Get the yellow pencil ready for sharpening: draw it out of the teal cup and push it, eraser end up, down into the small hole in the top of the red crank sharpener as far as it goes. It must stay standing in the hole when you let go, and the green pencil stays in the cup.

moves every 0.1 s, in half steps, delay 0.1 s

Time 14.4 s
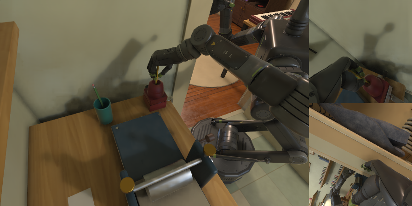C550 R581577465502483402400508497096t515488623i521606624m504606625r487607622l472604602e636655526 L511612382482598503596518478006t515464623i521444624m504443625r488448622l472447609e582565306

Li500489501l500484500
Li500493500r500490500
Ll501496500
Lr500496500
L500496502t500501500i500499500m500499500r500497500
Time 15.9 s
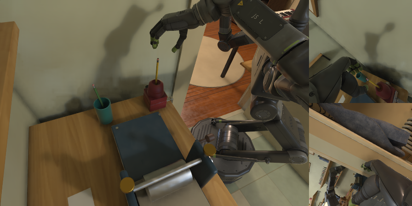C550 R581577465502483402400508497096t515488623i521606624m504606625r487607622l472604602e636655526 L520577381474596504594526478048t515484624i521422625m504422625r487422622l473419610e592557305

L539474494501500510500
hold
L502498502
hold
hold
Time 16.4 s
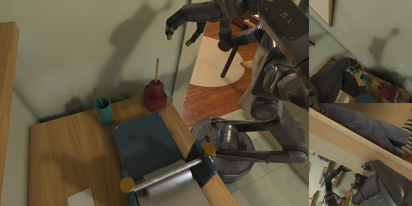C550 R581577465502483402400508497096t515488623i521606624m504606625r487607622l472604602e636655526 L526572380468595505592533478048t515484624i521422625m504422625r487422622l473419610e594558303

hold
hold
hold
hold
hold
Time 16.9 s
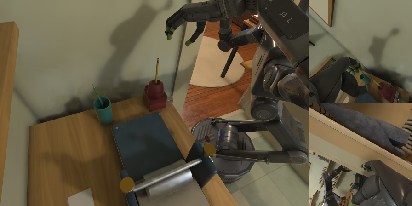C550 R581576465502483402400508497096t515488623i521606624m504606625r487607622l472604602e636655526 L526572380468595505592532478048t515484624i521422625m504422625r487422622l473419610e594557303

hold
hold
hold
